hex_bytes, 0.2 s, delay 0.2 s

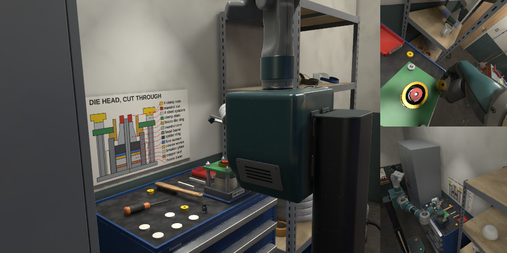R 201 343 1223, 0 100 0, 68 0 73, 12, tips 9 28 124, 18 64 125, 7 45 63, -10 43 56, -22 42 50. Base. Camera 496, -1 16 99, 100 4 0

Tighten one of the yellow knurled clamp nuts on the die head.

81779D6E08037FC785CF58027CC8017FC8338048007F980D800800800800800800800800800
